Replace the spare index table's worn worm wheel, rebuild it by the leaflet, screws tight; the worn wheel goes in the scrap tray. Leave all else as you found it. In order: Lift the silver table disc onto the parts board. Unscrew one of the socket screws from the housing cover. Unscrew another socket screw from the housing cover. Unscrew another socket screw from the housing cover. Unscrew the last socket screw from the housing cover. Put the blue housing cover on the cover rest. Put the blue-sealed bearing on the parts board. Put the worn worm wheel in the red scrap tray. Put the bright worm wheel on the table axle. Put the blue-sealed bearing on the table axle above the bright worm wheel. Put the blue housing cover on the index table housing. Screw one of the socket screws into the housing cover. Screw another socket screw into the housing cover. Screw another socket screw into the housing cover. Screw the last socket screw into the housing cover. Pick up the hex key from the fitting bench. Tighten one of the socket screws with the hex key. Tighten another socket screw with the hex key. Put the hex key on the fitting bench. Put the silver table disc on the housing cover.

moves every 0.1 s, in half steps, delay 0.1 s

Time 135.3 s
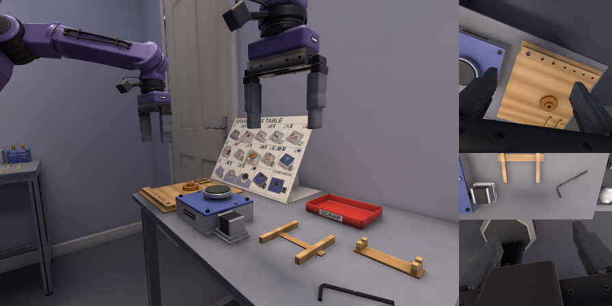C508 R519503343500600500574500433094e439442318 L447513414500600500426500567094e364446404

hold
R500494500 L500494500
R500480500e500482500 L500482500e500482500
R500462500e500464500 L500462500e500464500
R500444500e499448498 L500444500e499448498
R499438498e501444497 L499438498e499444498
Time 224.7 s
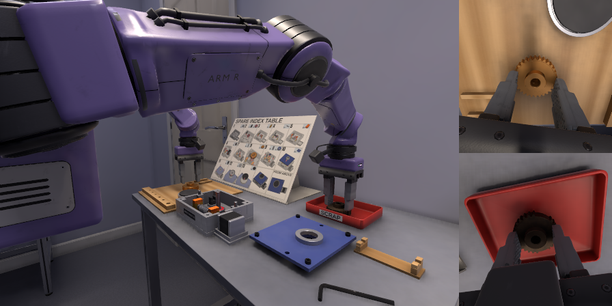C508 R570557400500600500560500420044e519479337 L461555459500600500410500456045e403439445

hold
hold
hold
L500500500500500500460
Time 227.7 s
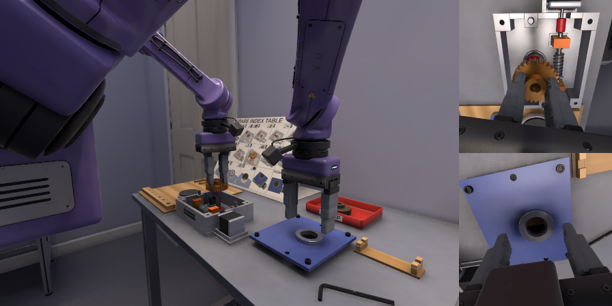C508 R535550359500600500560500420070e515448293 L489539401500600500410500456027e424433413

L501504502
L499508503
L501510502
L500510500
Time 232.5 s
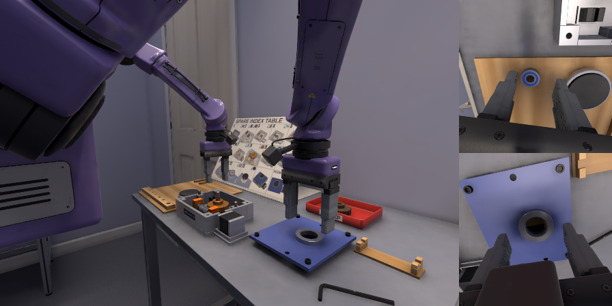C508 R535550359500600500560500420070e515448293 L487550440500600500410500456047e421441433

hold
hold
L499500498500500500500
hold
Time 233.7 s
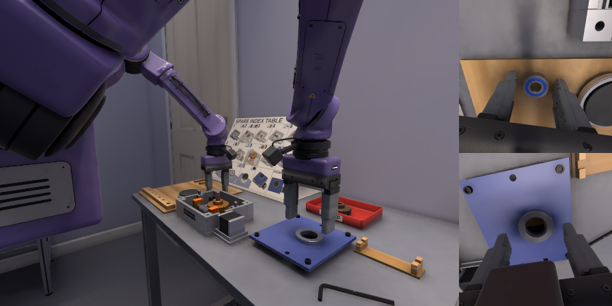C508 R536550359500600500560500420070e515448293 L487560442500600500410500457047e426447436

hold
L500500500500500500460
L500500500500500500460e497502508
L500500500500500500460
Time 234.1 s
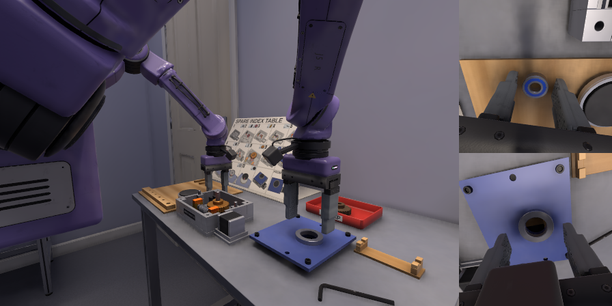C508 R536550359500600500560500420070e515448293 L486560442500600500410500457031e426447435

L500500500500500500490
L500500500500500500490
L500500500500500500490
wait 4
L500468496
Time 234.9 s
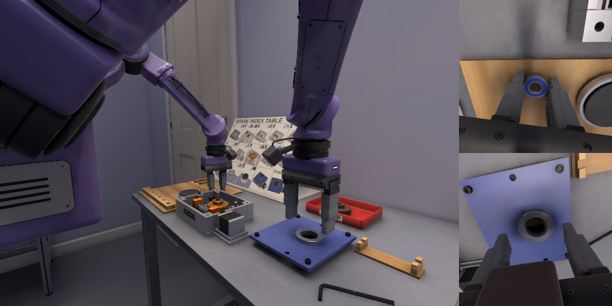C508 R536550359500600500560500420070e515448293 L487560442500600500410500457030e426448436

L501438488
L503412462
L503410436
L507428404e483456450
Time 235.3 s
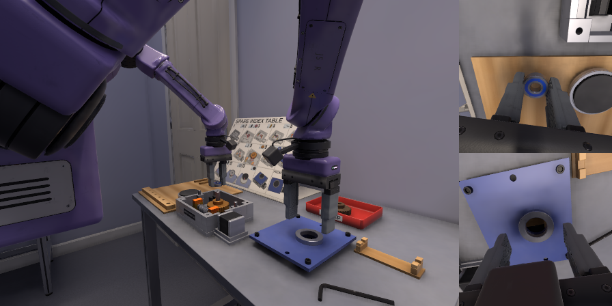C508 R536550360500600500560500420070e515448293 L487550439500600500410500456030e423443434

L506450386e496466444
L509470374e507476440
L509482369
L509496369
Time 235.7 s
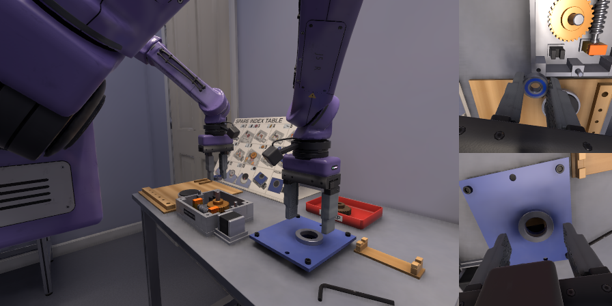C508 R536550359500600500560500420070e515448293 L488542420500600501410500457030e421436425

L506510377
L503512415
L502508456
hold
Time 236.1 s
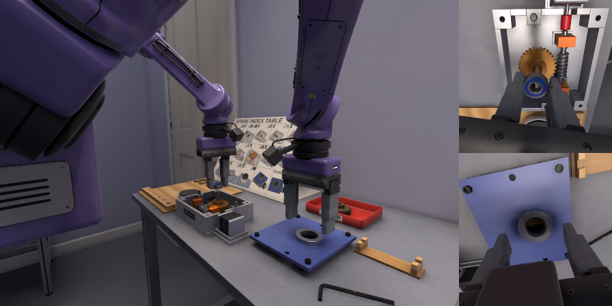C508 R536550359500600500560500420070e515448293 L489543401500600501410500457030e425435413

hold
hold
hold
L500502500
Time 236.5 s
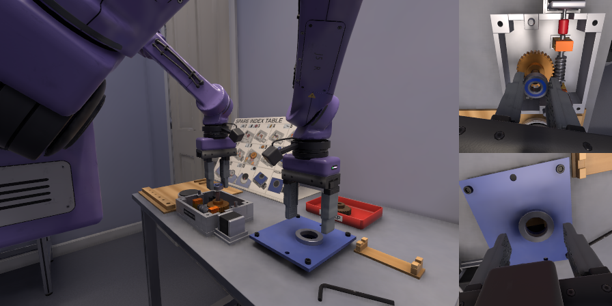C508 R536550359500600500560500420070e515448293 L489543401500600500410500456030e425435413

L501506502
L501510502
L501512502
L500514500
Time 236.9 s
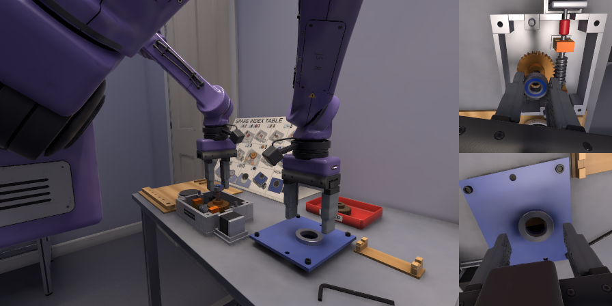C508 R536550359500600500560500420070e515448293 L490544401500600500410500457030e426435413

L498514501
L498514501
L500514500
L500514500
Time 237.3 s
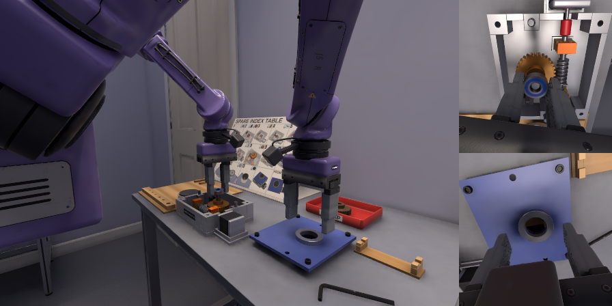C508 R536550359500600500560500420070e515448293 L490546401500600500410500457030e427436413

L500514500
L500514500e507508505
L500514500
L500514500
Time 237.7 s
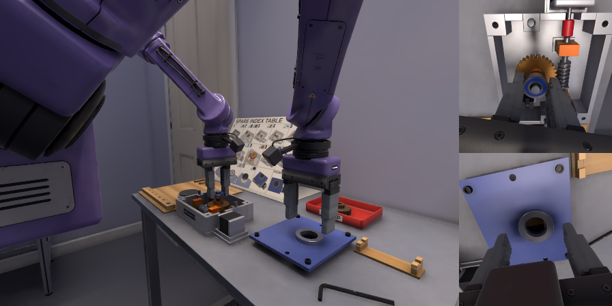C508 R536550359500600500560500420070e515448293 L490549401500600500410500457030e428437412

L500514500
hold
hold
hold
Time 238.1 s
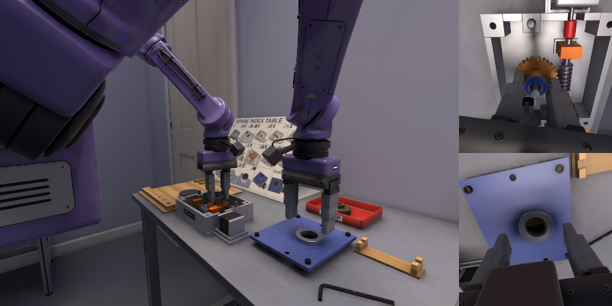C508 R536550359500600500560500420070e515448293 L490551401500600500410500457030e429438413

L500502500500500500518
hold
hold
hold
hold
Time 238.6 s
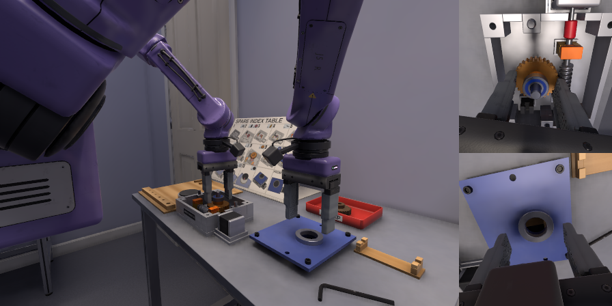C508 R536550359500600500560500420070e515448293 L490551401500600500410500457048e430439413

hold
R502522499500500500496
R502540499500498500488
R502548499
R500540500
hold
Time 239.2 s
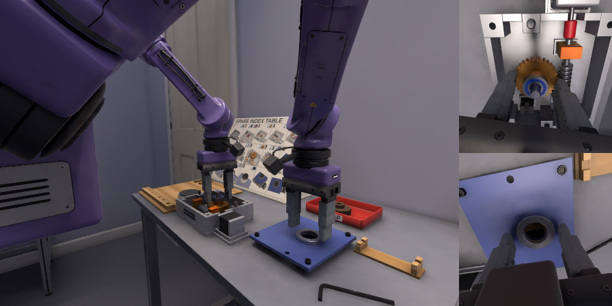C508 R536555359500600500560500420058e516450295 L490551401500600500410500457048e430439413

R500510500
hold
R500500500500500500493
hold
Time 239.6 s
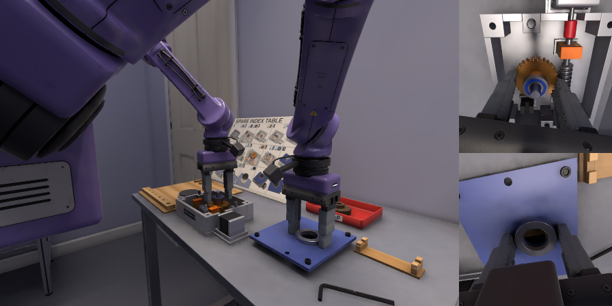C508 R536558359500600500561500420058e517451296 L490551401500600500410500457048e430439413

hold
R500500500500500500497
R500500500500500500490
R500500500500500500490
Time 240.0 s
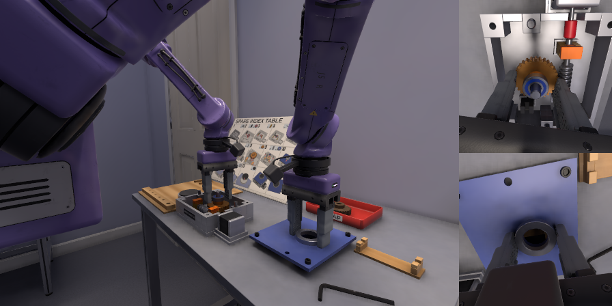C508 R536558359500600500561500420052e517451296 L490551401500600500410500457048e430439413

R500500500500500500490
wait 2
R500468500e492492484 L498470501
R497436504500498500500e484480474 L494444505
R482414518500484500500e478474475 L475434529
R459414535500464500500e482474491 L450448555
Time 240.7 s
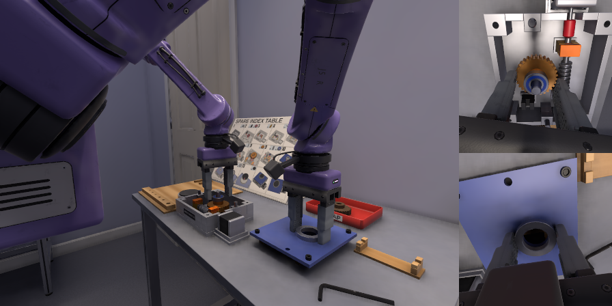C508 R536554359500600500561500421052e516450294 L490547401500600500410500457048e427437413

R432432560500436500500e490484516 L430468582
R414452581500414500500e497490538 L421484595
R400470593500402500500e503498557 L417494600
R393476594500398500500e504504568 L415496601
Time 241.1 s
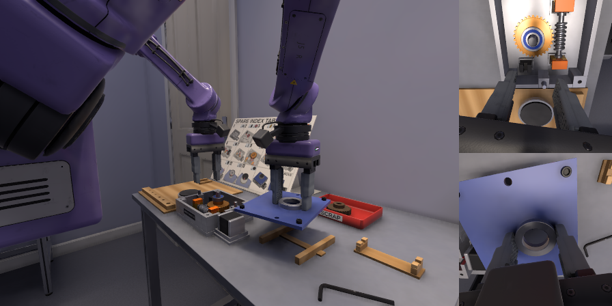C508 R527542367500600499582500443052e514446296 L480540412500600500410500457048e416431420

R391480595503398501500 L415496601
R391482595503398501500 L415494601e419492549
R392484597501398502500 L415496601e418496547
R394490596501400502500 L418496594e423500542
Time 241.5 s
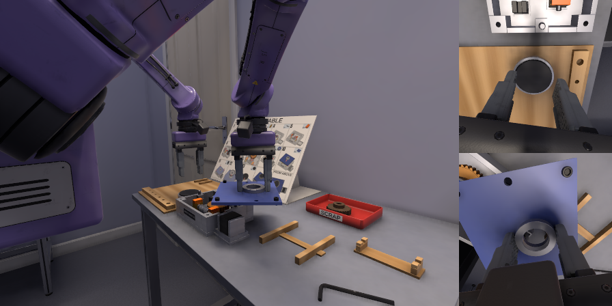C508 R509539383501600500600499499052e514447308 L466539429501600500410500457048e403428428

R405508586501408502500 L440498567
R419526569501424502500
R448526543503452501500 L489500510
hold
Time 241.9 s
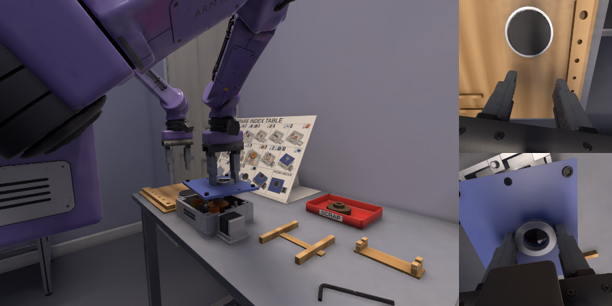C508 R492540398500600499586500552052e513451324 L455539442501600499410500457048e392428434

hold
R500498500500498500500
hold
hold
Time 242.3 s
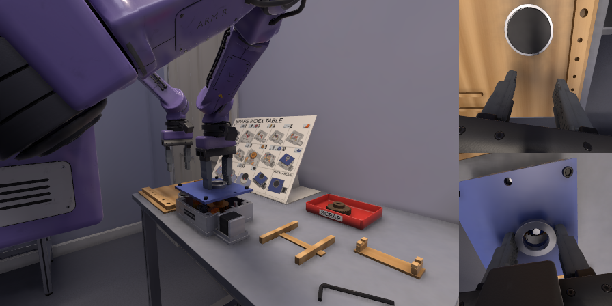C508 R489542401500600500580500560052e513453327 L455539442500600500410500457048e392428434

hold
hold
hold
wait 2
R502500499
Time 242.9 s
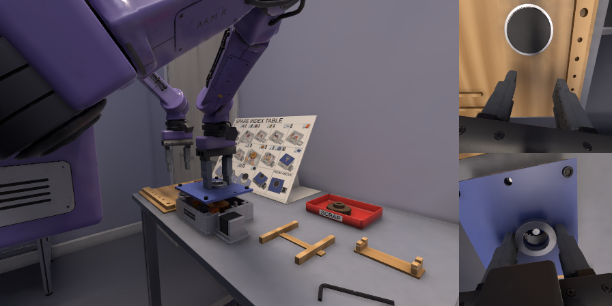C508 R489542401500600500580500560052e513453328 L455539442500600500410500457048e392428434

R502504499
R501508497
R499510498
R499512498
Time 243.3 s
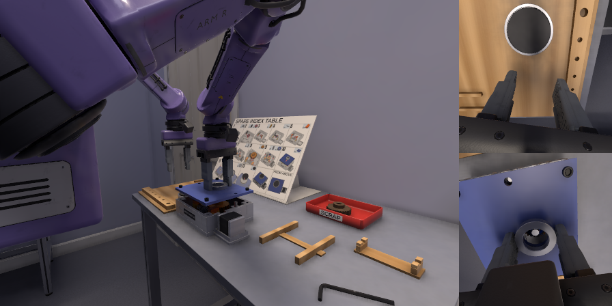C508 R490543401500600500580500560052e513453328 L455539442500600500410500457048e392428434

R500512500
R500514500e508514503
R499512498e508514503
R499512498e505512502
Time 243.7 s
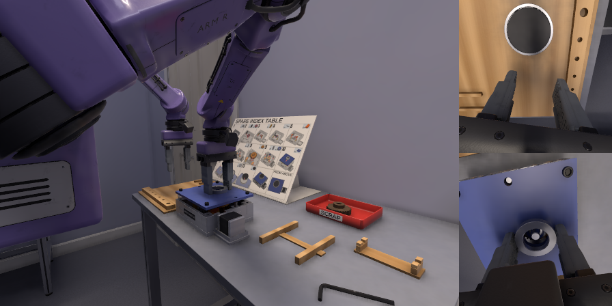C508 R490546401500600500580500560052e513454329 L455539442500600500410500457048e392428434

R499512498e502506504
R499512498
R500512500
R500510500
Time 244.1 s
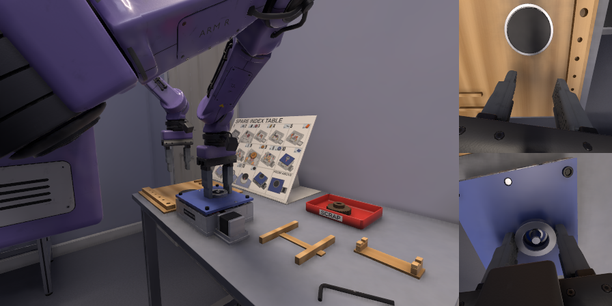C508 R490548400500600500580500560052e514456329 L455539442500600500410500456048e392428434

R500506500
hold
hold
hold
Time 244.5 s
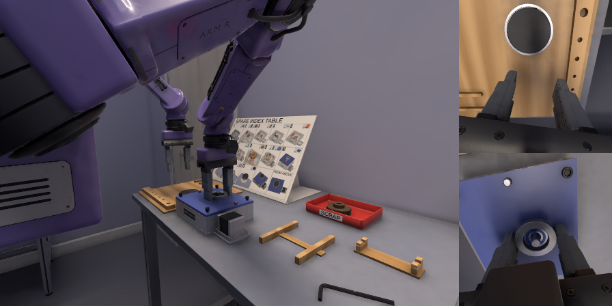C508 R490549400500600500580500561052e514457330 L455539442500600500410500457048e392428434

R500498500500500500509
hold
R500502500500500500510
R500502500500500500506
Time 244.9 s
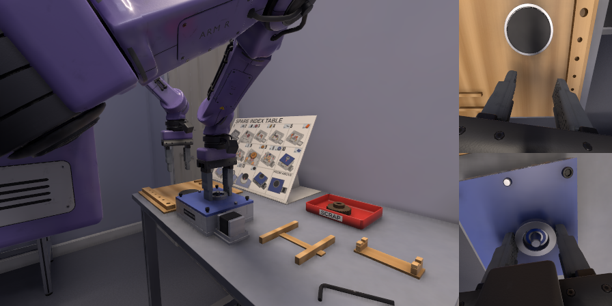C508 R490549401500600500580500561062e514457330 L455539442500600500410500457048e392428434

hold
hold
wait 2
R501472497 L522502486500488500495
R504446495500494500493 L543504473500478500490
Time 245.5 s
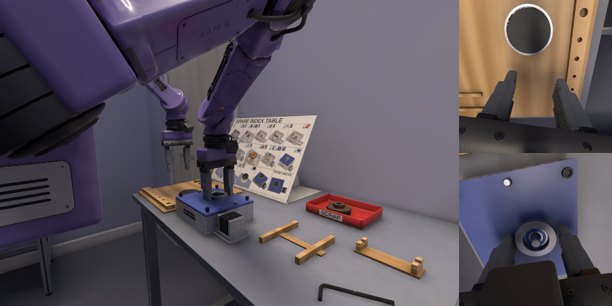C508 R490549401500600500580500561058e514457330 L455539442500600500410500457048e392428434

R522438482500466500500 L561506461500470500500
R540456464500432500485e531512439 L566506457500468500495
R553480445500402500500e547538421 L566506457500466500500
R556496435500386500492e551552412 L566506457499466498495
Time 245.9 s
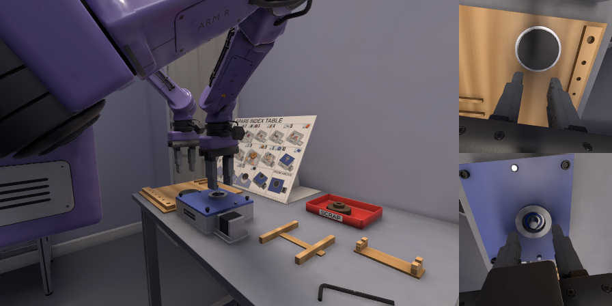C508 R492541398500600500569500573043e516454324 L463540437500600500417500444033e402428429

R540506425500378500500e544556412 L566506457499466498500
R514508423500376500491e534550417 L564506458499466498495
R476510427499374498500e523542436 L564506458500468500500
R445508438499374498492e516536458 L564506458500468500495
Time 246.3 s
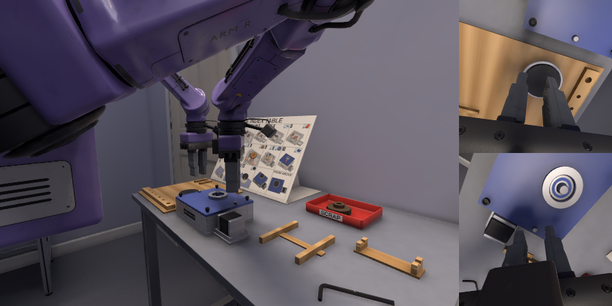C508 R500541386500600501507499600026e524463309 L474541430500600500430500428023e412430423

R423506452499374498500 L564506458500468500500
R418506464498382501500 L559506462499468498500
R438504476498416501500 L543506473501478497500
L522502486
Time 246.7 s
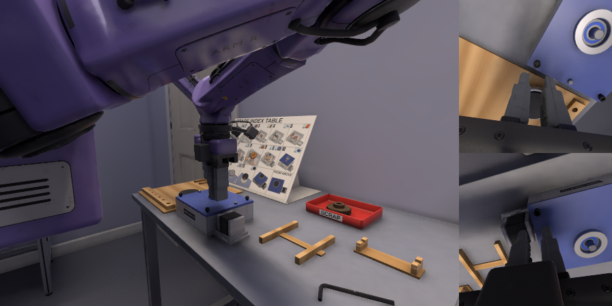C508 R489542377500600500438500579018e526468304 L485542423499600500445499416018e421433417

R489500497500486500500
hold
L500500500
hold
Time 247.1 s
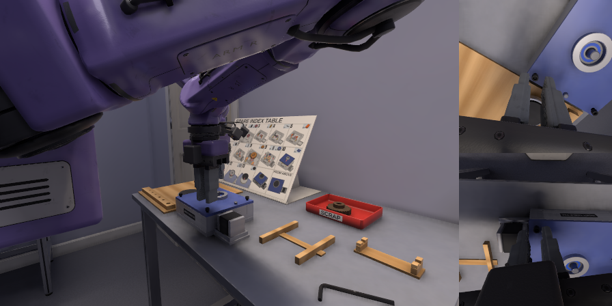C508 R485542375500600500424500565018e526469304 L488542421500600500450500414018e423434415

hold
R500514500 L500514500
R501528502 L498528501e513512511
R501534502 L499534503e514516511
R501528502 L499528503
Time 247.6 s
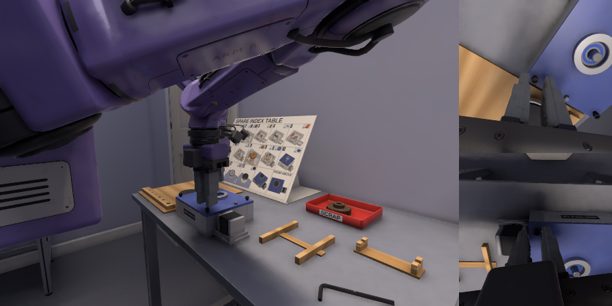C508 R485545375500600500424500565018e526470305 L488545421500600500449500414018e424435415

L500516500
hold
hold
hold
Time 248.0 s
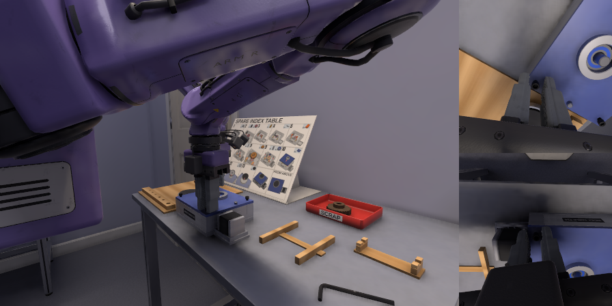C508 R485548376500600500424500565018e527472306 L488548421500600500449500414018e426436416

hold
hold
R500500500
R500500500500526500482e499498503 L500500500500526500482
R500500500500574500500 L500500500500572500500
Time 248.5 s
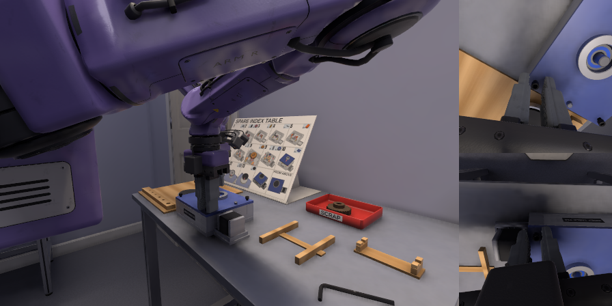C508 R485548376500600500424500565018e527472306 L488548421500600500449500414018e426436416

R500500500500618500500e489468506 L500500500498616501500
R500502500500642500500 L500500500498642501500
R500502500500648500500e482454509 L500500500498650501500e483528581
R500502500500650500500 L500500500500650500500
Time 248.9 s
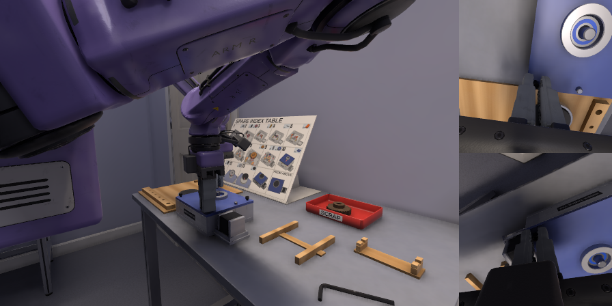C508 R485548376500600500469500595009e525467306 L488548421500600500412500452009e424438423

R500502500500650500500e479450511 L500500500500650500500e482538579
R500502500500652500500 L500500500498650501500
R500502500500652500500e472448515 L500500500498650501500
R500502500500652500500 L500500500498650501500
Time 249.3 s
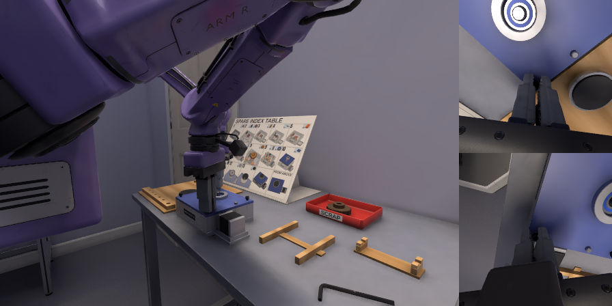C508 R485548376500600500554500584009e521459308 L488548421500600501408499538008e422444436

R501502502500650500500e465446518 L502500499497650499500e486552564
R501502502500650500500 L502500499497650499500
R501502502500650500500e456446520 L502500499498650501500e487558554
R501502502500650500500 L502500499500650500500
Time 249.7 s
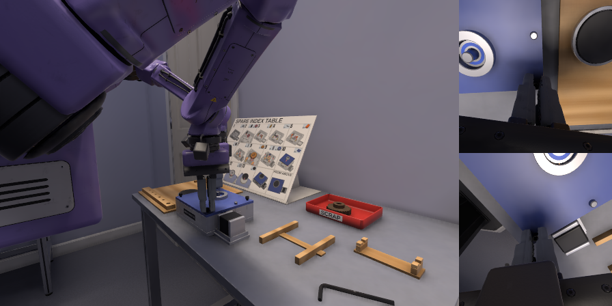C508 R485548376500600500599500511009e515449311 L488548421500600500471500596008e419452447

R501502502500650500500e445444524 L502500499500650500500e489556544
R501502502500652500500 L502500499497650499500
R501502502500652500500e432444529 L502500499498650501500e491556534
R501502502502652499500 L502500499498650501500
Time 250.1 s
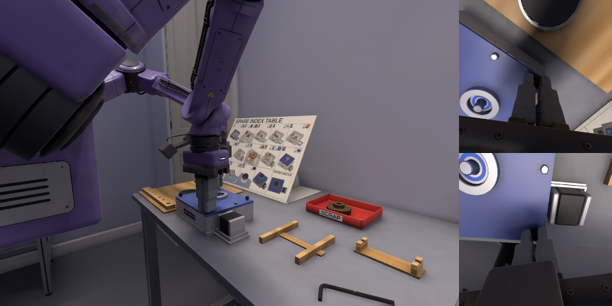C508 R485548376500600499572500430009e506439315 L488548421500600501556500583008e418461454

R501502502501650497500e422452532 L502500499500650500500e493552526
R503502501501650497500 L502500499499650498500
R503502501500650500500 L502500499499650498500e491552523
R502502499500650500500 L500500500499652498500
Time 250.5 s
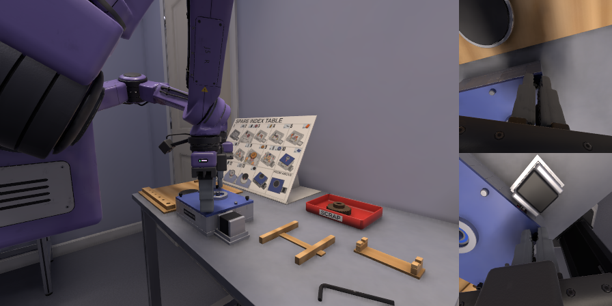C508 R485548376500600500491500400009e493431320 L488548421500600500600500510008e417470458

R502502499499650498500e416474534 L500500500500652500500e495550516
R502502499499650498500 L500500500500652500500
R502502499499650498500e405484538 L500500500500650500500e497550511
R502502499499650498500 L500500500500650500500
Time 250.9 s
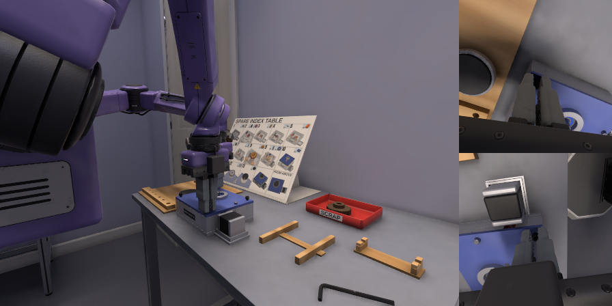C508 R485548376499600500417499444009e480426325 L488548421500600500570500429008e416478461

R502502499499598498500e415496535 L500500500500598500500
R502502499499504498500 L500500500500504500500e502500499
R502502499499416498510 L500500500500416500510e499480498
R502502499499366498509 L500500500500366500500
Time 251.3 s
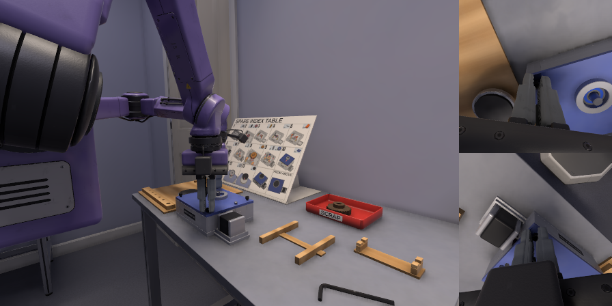C508 R485548376499600500400499501009e467425330 L488548421500600500517500402008e415483462

R500502500500350500500 L502500499498350501500
R497500499500348500500e572512469 L501500497498348501500e504452487
R497498499500348500500 L500500500500348500500
R499500498500350500500 L498500501500350500500e505456484
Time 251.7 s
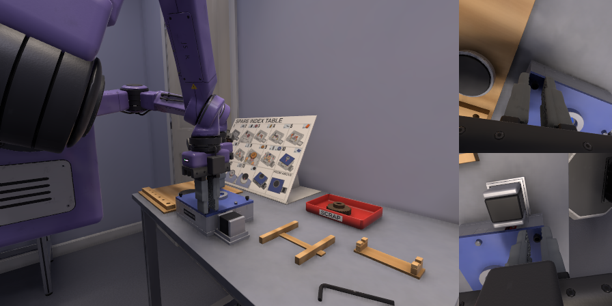C508 R485548376500600500431500428018e477425327 L488548421500600500583500445018e416476461

R500500500500350500500e582526466 L500500500500350500500
R500500500500350500500 L500500500498350501500
R501500502500350500500e584540467 L500498500498348501500e508450476
R500500500500350500500 L500498500501348502500
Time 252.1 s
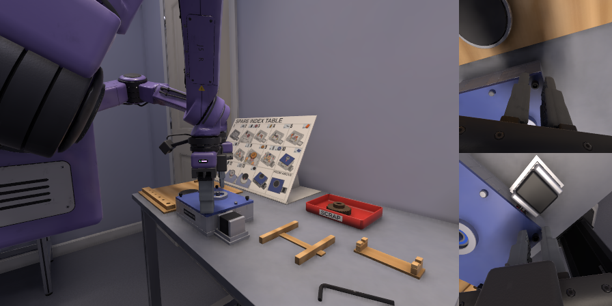C508 R485548376500600500512500401018e491430321 L488548421500600500596500530018e416468458

R500500500500350500500e580552467 L500498500501350502500e508450469
R500500500500350500500 L500500500500350500500
R500500500500350500500e570560470 L500500500500350500500e508450464
R500500500500350500500 L500500500500348500500
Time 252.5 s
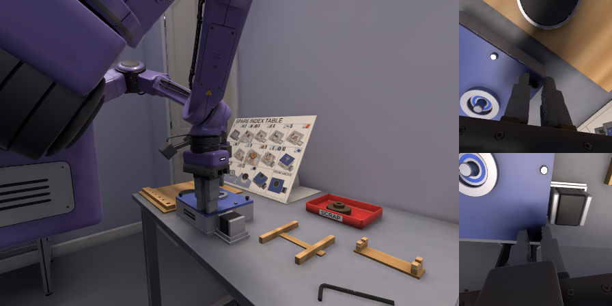C508 R485548376500600500585500447018e504438316 L488548421500600500537500593018e418459453

R500500500500350500500e560562476 L500498500500350500500e510450454
R502500499500350500500 L500498500500350500500
R500500500500350500500e548560480 L500500500500350500500e511452447
R500500500500350500500 L498500501500350500500
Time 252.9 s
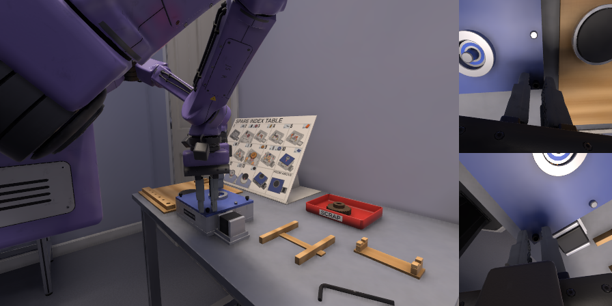C508 R485548376500600500595500532018e514448311 L488548421500600500452500588018e420450445

R500500500500350500500e537558485 L500500500500350500500e514456436
R500500500500350500500 L500498500500350500500
R500500500500350500500e529556487 L500498500500348500500e514466432
R500500500500350500500 L500498500500348500500
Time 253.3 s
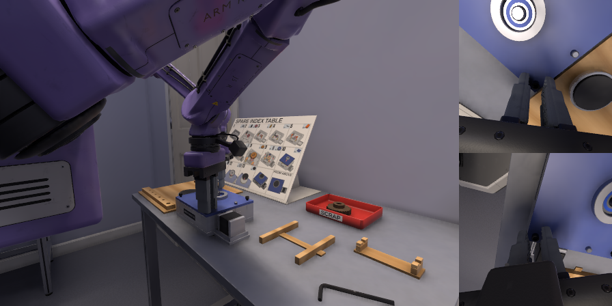C508 R485548376500600500535500594018e521458309 L488548421500600500402500518018e422442434

R500502500500350500500e525554487 L500500500500350500500
R500500500500350500500 L500500500500350500500
R500500500500402500482 L500500500500404500481
R500500500502496499500e501502497 L500500500500496500500e498500501
